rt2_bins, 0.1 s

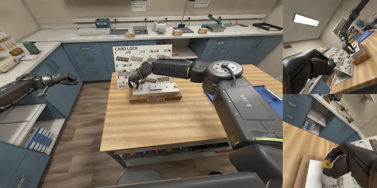R 604 2 96, -1 0 -100, 48 88 -1, 19, tips 11 22 105, 21 53 106, 6 54 105, -8 34 50, -17 33 46. L 597 320 170, 29 -62 -73, -24 69 -68, 0, tips 29 -54 85, 17 -35 54, 4 -34 54, -8 -32 49, -19 -32 46. Base. Head -5 48. Camera 133 -6 553, 66 -6 -75, -9 -100 0

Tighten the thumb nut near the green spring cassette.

0 128 128 129 128 127 103 241 128 128 128 128 128 128 128 128 128 128 128 128 128 128 128 128 128 128 128 128 128 255 128 128 128 128 128 128 128 128 128 128 128 128 128 128 128 128 128 128 128 128
